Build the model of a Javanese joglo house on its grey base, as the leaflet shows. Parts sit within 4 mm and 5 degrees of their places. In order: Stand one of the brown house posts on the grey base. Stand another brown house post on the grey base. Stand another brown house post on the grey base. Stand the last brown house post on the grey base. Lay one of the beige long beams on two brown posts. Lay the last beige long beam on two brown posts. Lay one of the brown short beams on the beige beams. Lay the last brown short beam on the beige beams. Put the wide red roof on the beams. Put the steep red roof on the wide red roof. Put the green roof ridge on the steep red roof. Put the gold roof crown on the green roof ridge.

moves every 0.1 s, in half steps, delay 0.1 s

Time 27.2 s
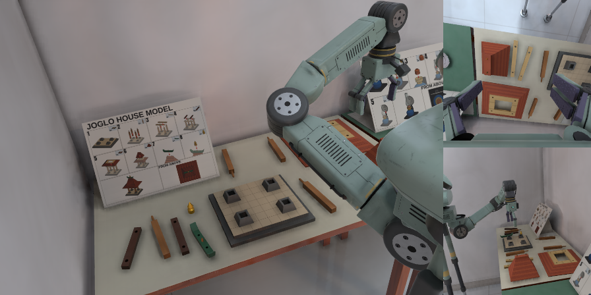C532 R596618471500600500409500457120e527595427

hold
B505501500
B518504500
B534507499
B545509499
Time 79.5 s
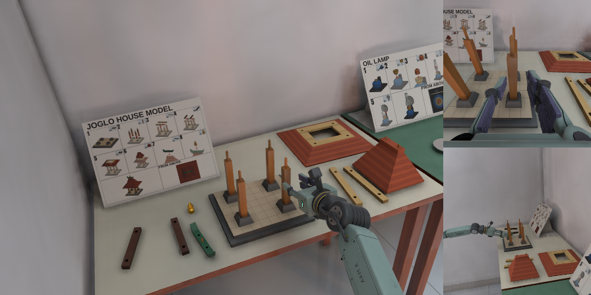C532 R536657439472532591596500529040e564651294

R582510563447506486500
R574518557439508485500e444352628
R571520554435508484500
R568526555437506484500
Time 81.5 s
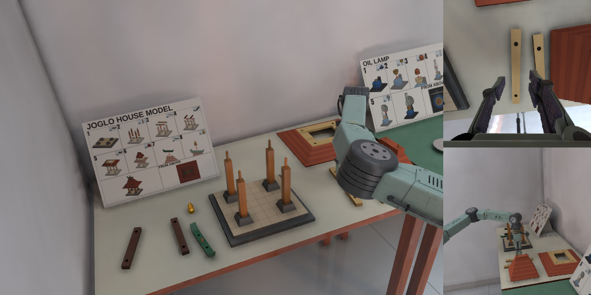C532 R583675475500600500599500516046e559610388

R497554503
R498550504
R498538499
R499524497
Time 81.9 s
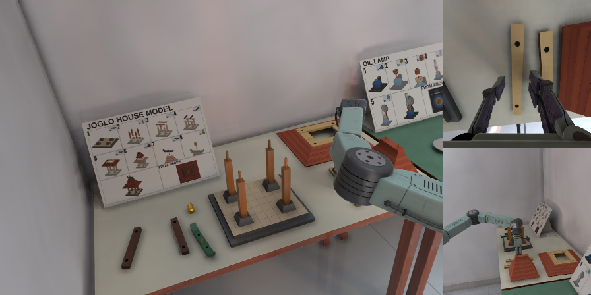C532 R582685475500600500599500516046e558615388

R499514497500500500460
R501508498500500500460
R500504500500500500460
R500502500500500500460
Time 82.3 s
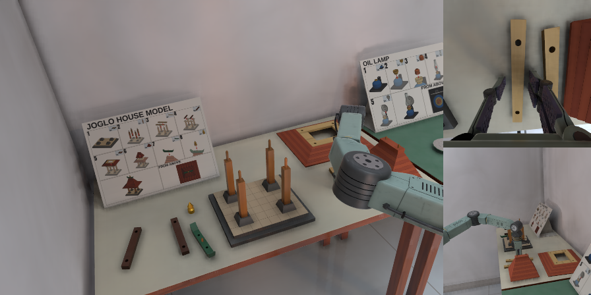C532 R582689475500600500599500516042e558617388

R500500500500500500466
hold
hold
hold
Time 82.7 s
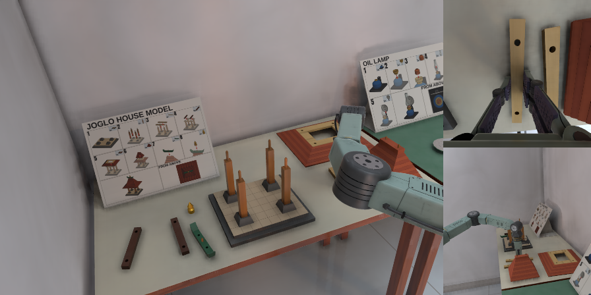C532 R582689475500600500599500516022e558617388

R500498500
R498492499
R496480498
R497458497
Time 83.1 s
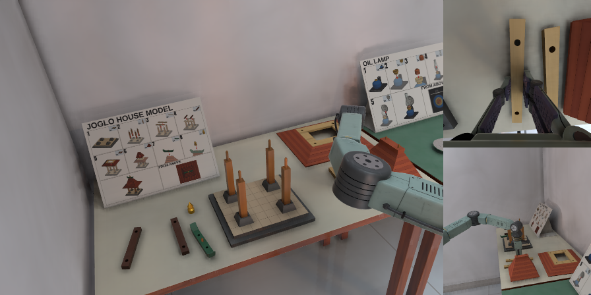C532 R582688475500600500599500516021e558616388

R497442497
R499448497
R498466499
R500486500
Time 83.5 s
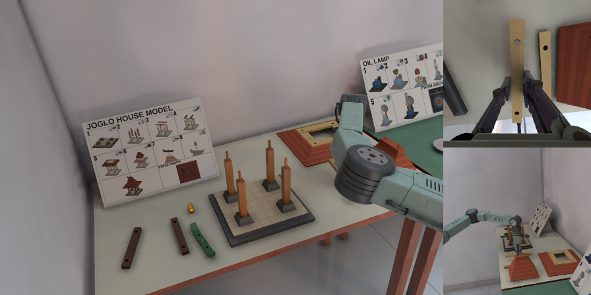C532 R582678474500600500599500516021e558611387

R500494500
hold
hold
R494482498
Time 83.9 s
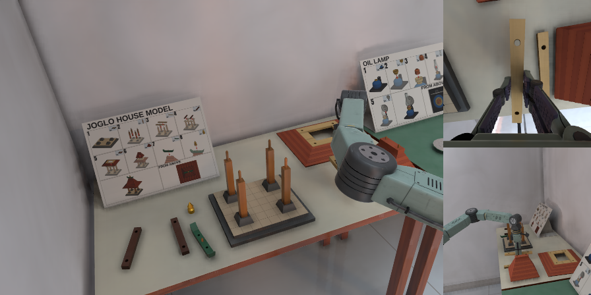C532 R582676474500600500599500516021e558610387

R485458494500504500500
R469422487500512500500
R454394485500522500500
R452380484500540500500
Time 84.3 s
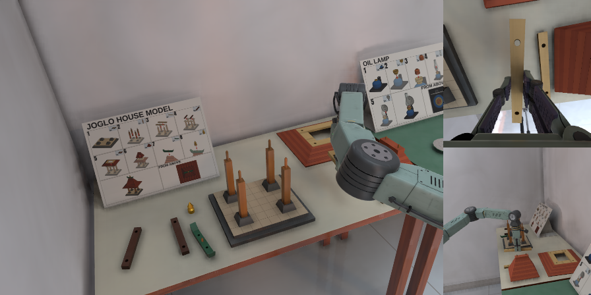C532 R578667472500600500599500511021e558607384

R454382481498554499500
R447384476497562501500
R438392472499564502500
R422406463499564502500
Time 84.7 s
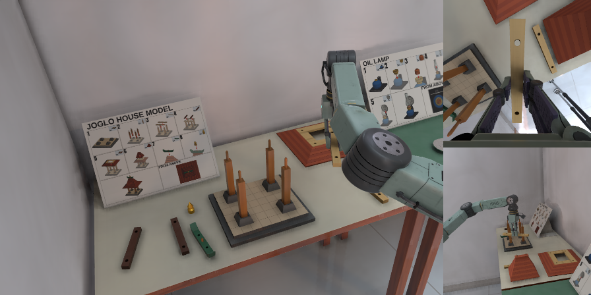C532 R568642468500600500597500475021e560598380

R409424457500564500500
R397448452500566500500
R386470447499566502500
R382490446499566502500
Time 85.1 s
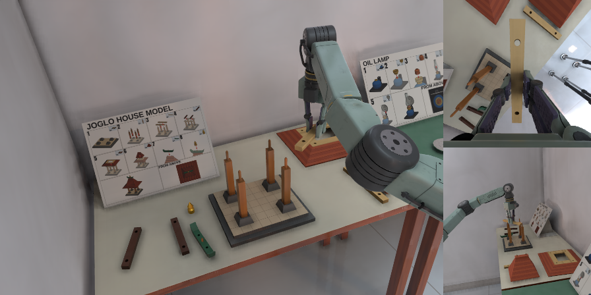C532 R549625459501600501575500434021e559595375

R383502448499562502500
R384512451499550502500
R392522457499536502500
R423534472499520502500
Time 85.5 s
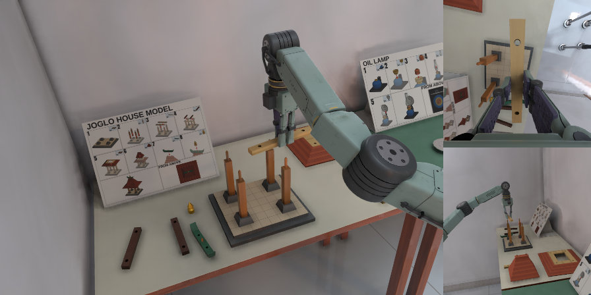C532 R524624448501600501539500408021e557598371

R458544487498510504500
R483540495
R496524498
R501510498
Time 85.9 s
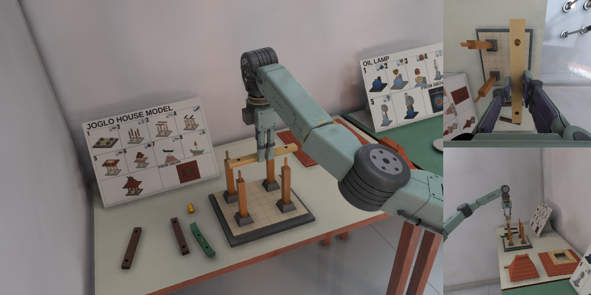C532 R513632444500600500529500404021e555602370

R500504500
hold
hold
hold
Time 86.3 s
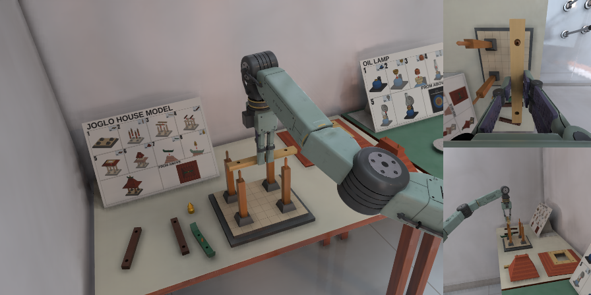C532 R513633444500600500530500404021e554602369

R500502500501500498500
R500506500
R498512499
R498514499500498500500
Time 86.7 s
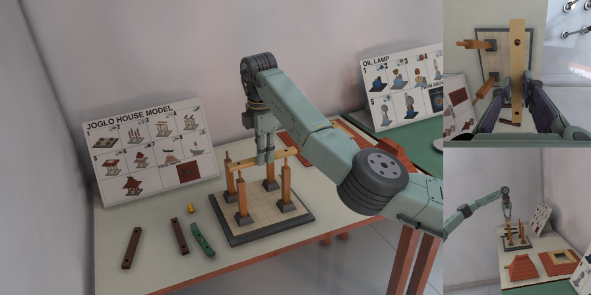C532 R513634444500600500529500404021e554603369

R500516500
R502518501
R502520501
R501524498
